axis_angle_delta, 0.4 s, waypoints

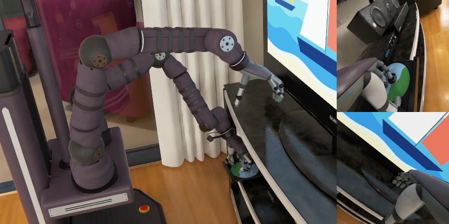R 628 -253 861, 0 0 -100, 100 0 0, 114, tips 15 -24 137, 21 109 141, 4 109 141, -13 110 136, -28 111 118. L 660 73 360, -1 0 -100, -64 76 0, 30, tips 15 -10 127, 15 -74 124, 7 -36 71, -9 -34 63, -23 -33 56. Camera 179 -1461 1534, 12 87 -47, 97 -19 -12

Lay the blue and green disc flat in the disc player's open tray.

right position: 0.0 0.0 0.0; rotation: -0.15 -0.98 0.15 0.1
left position: -0.7 0.2 2.2; rotation: -0.99 0.14 0.07 0.2; gripper: 3.4; thumb: 0.0 0.3 0.0; index: 0.0 -0.2 0.2; middle: 0.0 0.0 0.2; ring: 0.0 0.0 0.2; little: 0.0 0.0 0.1
